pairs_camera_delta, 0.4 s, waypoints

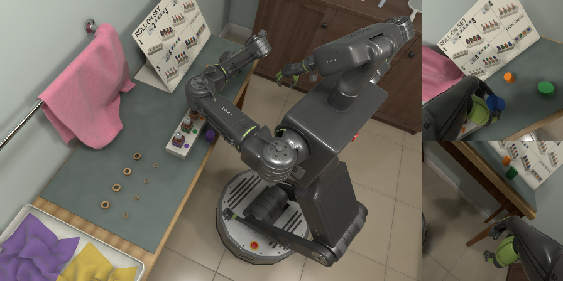R 365 -276 1470, -6 49 87, -97 -25 7, 33, tips 15 23 124, 23 71 125, 6 71 125, -10 41 66, -21 39 60. L 69 -283 1233, -6 49 87, 91 39 -15, 18, tips 15 -25 124, 16 -70 125, 6 -45 63, -10 -42 56, -22 -41 51. Base. Camera 1836, 6 -49 -87

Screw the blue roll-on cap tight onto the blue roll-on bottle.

R: position x=+0 y=+0 z=+0 grip=+1 thumb thumb_x=+0 thumb_y=+0 thumb_z=+0 index index_x=+0 index_y=+0 index_z=+0 middle middle_x=+0 middle_y=+0 middle_z=+1 ring ring_x=+0 ring_y=+0 ring_z=+0 little little_x=+0 little_y=-1 little_z=+0 | L: position x=-56 y=+30 z=-55 rotation rx=+1.5 ry=-13.2 rz=-22.9 grip=-15 thumb thumb_x=+1 thumb_y=-13 thumb_z=-3 index index_x=+2 index_y=+14 index_z=-3 middle middle_x=+0 middle_y=+0 middle_z=+0 ring ring_x=-1 ring_y=+0 ring_z=+0 little little_x=+0 little_y=+0 little_z=+0 | base forward=+0 left=+0 turn_left=+0.0
